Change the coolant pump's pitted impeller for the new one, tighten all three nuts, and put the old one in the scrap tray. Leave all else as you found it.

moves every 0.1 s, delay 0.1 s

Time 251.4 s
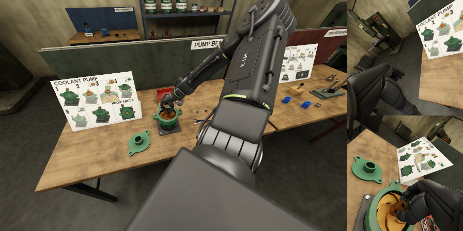C547 R491614365498600497414500551019t512520604i520552605m505552605r492534549l482533544e557514334 L381572280500600500582500442081t513510603i518411604m503410605r489410602l476412586e390535191 E444548

R503499498496566506500e512525507
R503499497497566506500
R503499497498566507500
R502499496499564507500r500501499l500501499e500555520
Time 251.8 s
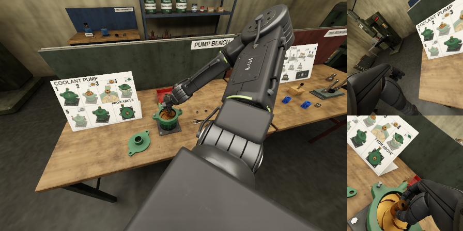C547 R492614365489599498475500597019t512520604i520552605m505552605r492535548l482534543e561524337 L381571280500600500582500442081t513510603i518411604m503410605r489410602l476412586e390535191 E444548

R502499496500549505500e495542517
R502499496501529503500t502511497i499492498m500495498e492522511
Rt501505499i499497499m500498499e493504505
R501498498500502501500t500499500i499500500m500501500r500499501l500499501
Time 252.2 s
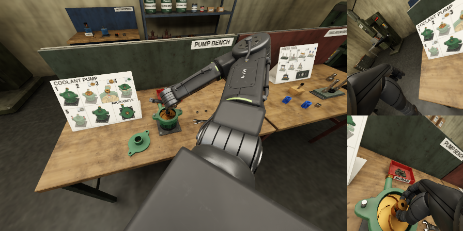C548 R493614365484599504526500597019t513520604i520553605m505552605r492535547l482535543e560534341 L381571280500600500582500442081t513510603i518411604m503410605r489410602l476412586e390535191 E444548

Rt500498500i500501500m500501500e496492500
R500499499500496500500t500498500i500501499m500501500
R499500499500480498500t500497500i500501499m500502500
R498500500500460496500t500495500i500504500m500505500e498463487
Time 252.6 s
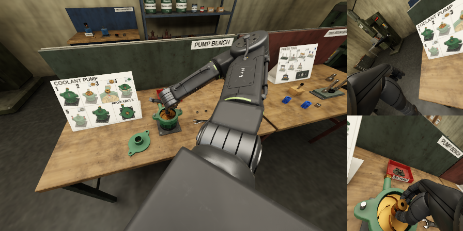C547 R493614365483599505527500596023t513519604i520555606m505554605r492534548l481534543e558532341 L381572280500600500582500442081t513510603i518411604m503410605r489410602l476412586e390535191 E444548

R498498500501444494500t500493500i500510500m500512500r500500503l500500501
R500497500502436493500t500497500i500509500m500510500l501499505
R500497499503434493500i500505500m500506500l501499504e495465485
R500498499504433493500r500500502
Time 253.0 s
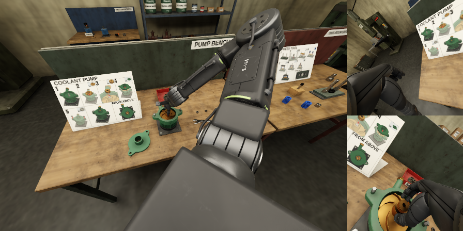C547 R492614365489599498473499596038t513513604i520563605m505564605r492534550l482534545e558519337 L381571280500600500582500442081t513510603i518411604m503410605r489410602l476412586e390535191 E444548

R500499498505433494500l500500501
R500500498506432495500r500500502l500500501
R500499497507432497500l500500501
R501499496507432498500r500500502l500500501
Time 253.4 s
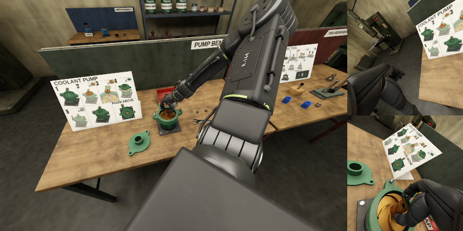C547 R491614365499600499409500541039t513514604i520564605m505565605r492534553l482533548e556514335 L381572280500600500582500442081t513510603i518411604m503410605r489410602l476412586e390535191 E444548

R502499496507433500500l500500501
R502499497507433501500r500500502l500500501
R503499497507433503500
R503499498506433504500
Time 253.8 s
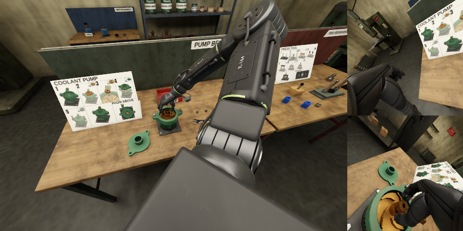C547 R491614364497600507407500464039t513514604i520564605m505565605r492534555l482533549e554520339 L381571280500600500582500442081t513510603i518411604m503410605r489410602l476412586e390535191 E444548

R504499498505433505500
R504499499504435506500
R504499500503452505500
Rt500501500i500498500m500499500
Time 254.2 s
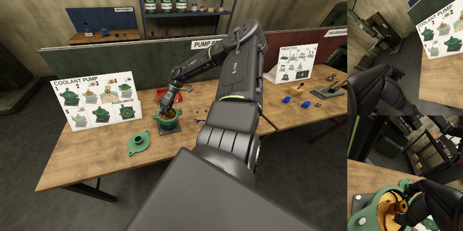C547 R492614363487599507451500413039t513514604i520564605m505565605r492534555l482533550e552527343 L381571280500600500582500442081t513510603i518411604m503410605r489410602l476412586e390535191 E444548

R501499499t500505500i500495500m500495500
Ri500494500
R500499498500501500500i500494500m500495500
R500499498500502500500t500504500i500494500m500495500
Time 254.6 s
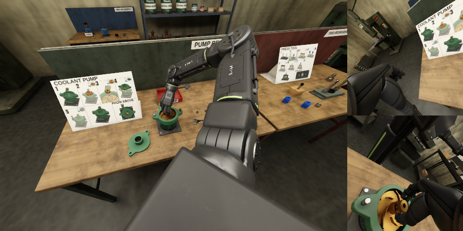C547 R493614363483598505472500404031t513517604i520560606m505561605r492534555l482533550e550530344 L381571280500600500582500442081t513510603i518411604m503410605r489410602l476412586e390535191 E444548

Ri500494500m500495500
Rt500503500i500494500m500495500
Rt500499500i500494500m500495500
Ri500499499m501495500
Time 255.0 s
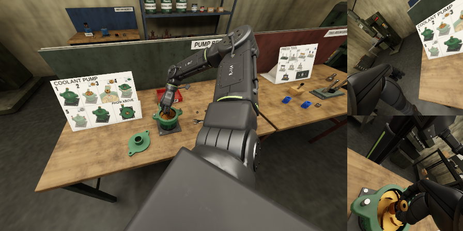C547 R492614363483598505470500404022t513519604i520553606m505555605r492534555l482533550e550530344 L381571280500600500582500442081t513510603i518411604m503410605r489410602l476412586e390535191 E444548

Rm501495500
Rt500507499i499495499m500499499
R500499499500508499500t501511498i499492499m499497498r500500498l501500498
R499500499499528497500t501512497i499492498m499496497
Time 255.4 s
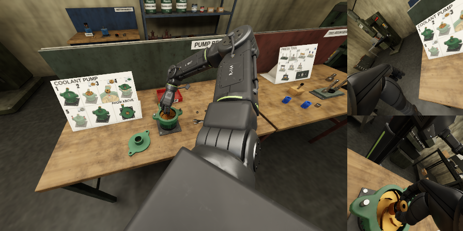C547 R492614363483598505470500405021t513519604i520552606m505553606r492534555l482533550e550529344 L381571280500600500582500442081t513510603i518411604m503410605r489410602l476412586e390535191 E444548

R498499499498548495500t501511498i498492498m500494498r500500497
R498499500496561495500t501511498i498492497l500500498
R498499500495565496500t501513497i498491497m500494498r500500498
R499499501494566497500t502515497i498490497r500500498l500500498
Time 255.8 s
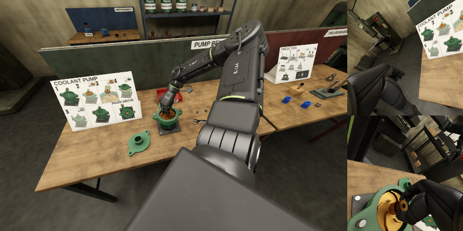C547 R491614364492599509425500434020t512520604i521552606m505552605r492534552l482533547e555523340 L381571280500600500582500442081t513510603i518411604m503410605r489410602l476412586e390535191 E444548

R500499502493566498500t502516496r500500498l500501498
R500499502493566499500r499500498
R501499502493566500500r499500498l500501498
R502499502493566502500r500500498
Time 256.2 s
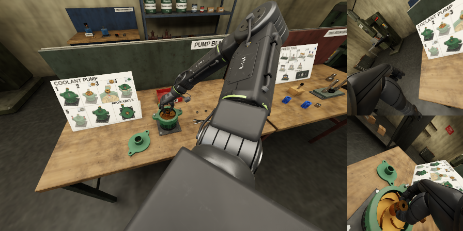C547 R491614364499600504400500495019t512520604i521551606m505552605r492534550l482534545e556517337 L381571280500600500582500442081t513510603i518411604m503410605r489410602l476412586e390535191 E444548

R503500502493566503500
R503500501494566504500
R504500500495566505500i498490496r500501499l500501499e501509505
R504499499497566506500e502519510
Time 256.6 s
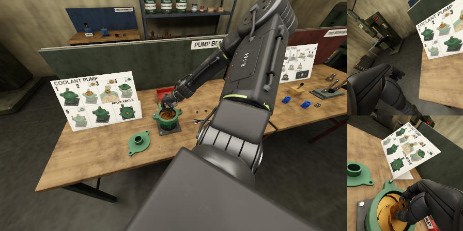C547 R491614365496600496426500567019t512520604i521551606m505552605r492534548l482534544e556513335 L381571280500600500582500442081t513510603i518411604m503410605r489410602l476412586e390535191 E444548

R504499498498566506500e502530515
R503499497499566507500e502543519
R504499496500558506500t504516496r500501499e495540519
R503499497501539504500e491524513
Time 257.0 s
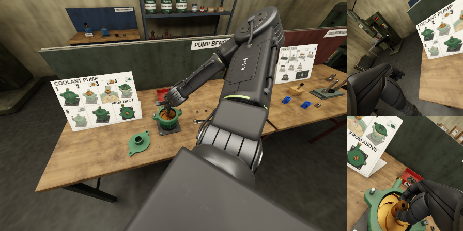C547 R492614365486599499495500600019t511520604i521551606m505552605r492535548l482535543e557522339 L381572280500600500582500442081t513510603i518411604m503410605r489410602l476412586e390535191 E444548

Rt502509498i498494498m500497499
R501499498t499501500i499498500m500499500r500499500
R501499498500500500500t498499500i500500499m500501500r500499501
R501500499500498500500t499498500i500500499m500501500
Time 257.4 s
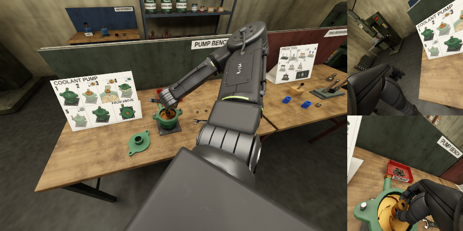C547 R493614365484599505529500596020t512520604i521552606m505553605r492536547l482535543e555527342 L381571280500600500582500442081t513510603i518411604m503410605r489410602l476412586e391535191 E444548

R500500499500490499500t499498500i500501500m500502500e500491498
R499500500500470497500t499497500i500502500m500503500e501477491
R498499500500451495500t500494500i500510500m500508500r500500502l500499502
R499498500501439493500t501494500i499511499m500509500r500498503l500499503e501464482
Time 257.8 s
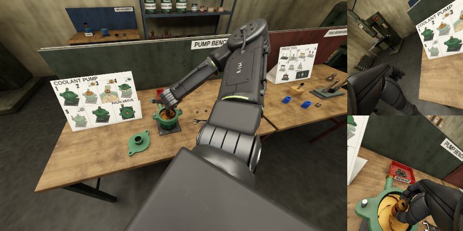C547 R493614365484599503517500599025t511518605i521554606m505555605r492535548l482535543e555524341 L381571280500600500582500442081t513510603i518411604m503410605r489410602l476412586e390535191 E444548

R500497499502434493500t501497500r500499505l500498505
R500498498503433493500t501500500m500504500
R500498497504433494500i499501500l500500502
R500498497506433495500r500500502l500500501
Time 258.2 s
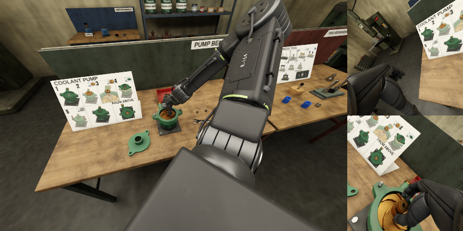C547 R492614365493600496447500584039t512513605i520565605m505564605r492534552l482533547e555514335 L381571280500600500582500442081t513510603i518411604m503410605r489410602l476412586e390535191 E444548

R500498498507432496500l500500501
R501499498507432498500r500500502l501499502
R501499497507433499500e503520510
R502499497507433500500
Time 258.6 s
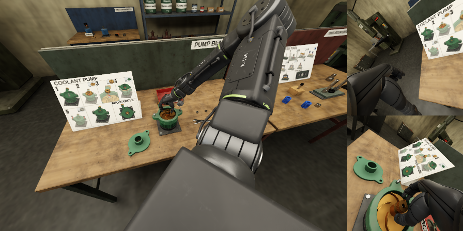C547 R491614365500600501402500522039t512514605i520565605m505565605r492534554l482533549e556514335 L381571280500600500582500442081t513510603i518411604m503410605r489410602l476412586e390535191 E444548

R503500497508433501500
R503500498507433503500
R503500498506433505500
R504499499505433506500
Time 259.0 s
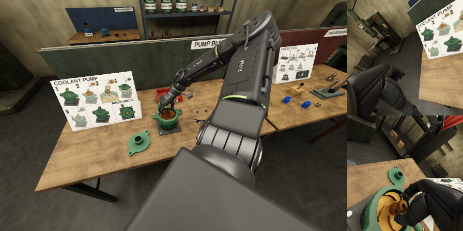C547 R491614364493599509422500438039t512514605i520565605m505565605r492534555l482532550e556526341 L381571280500600500582500442081t513510603i518411604m503410605r489410602l476412586e390535191 E444548

R504499500503442505500
R503499500502463503500
Rt500505500i500496500m500496500
R500499498500496501500m500495500
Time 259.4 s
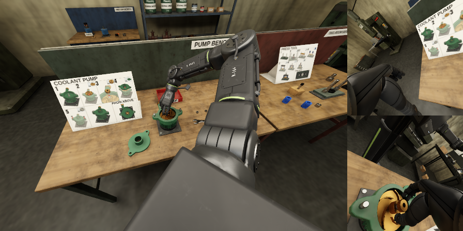C547 R492614364484599505471500404039t512514605i520565605m505565605r492534555l482532550e552533344 L381571280500600500582500442081t513510603i518411604m503410605r489410602l476412586e390535191 E444548

R501499498t500505500i500495500
R501499499500502500500t500505500i500496500m500495500
R501499499t500504500i500496500m500495500
R500499499500502500500t500504500i500496500m500495500
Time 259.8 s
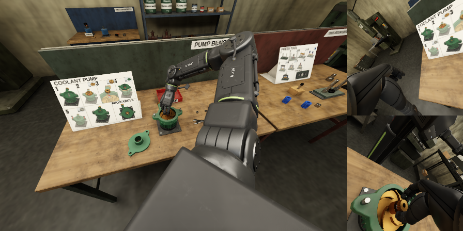C547 R492614364483598505472500404028t512519605i520560605m505559605r492534555l482532550e552533345 L381571280500600500582500442081t513510603i518411604m503410605r489410602l476412586e390535191 E444548

R500499498t501500500i500496500m500495500
Rt500499500i500496500m500495500
Ri500495500m501500500
Rt500505499i500499500m500499499
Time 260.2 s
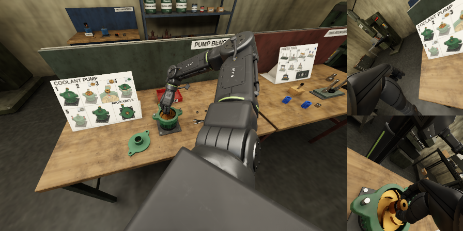C547 R492614364483598505470500405023t513520605i520556605m505554606r492534555l482532550e552533344 L381571280500600500582500442081t513510603i518411604m503410605r489410602l476412586e390535191 E444548

R501499499500501500500t501512497i500498499m500497498r500500499l500501499
R500499499500517498500t501514497i499497499m499495498r500500497l500500498e506494496
R499499498499538496500t501512497
R498498497497555495500i499495499l501500498
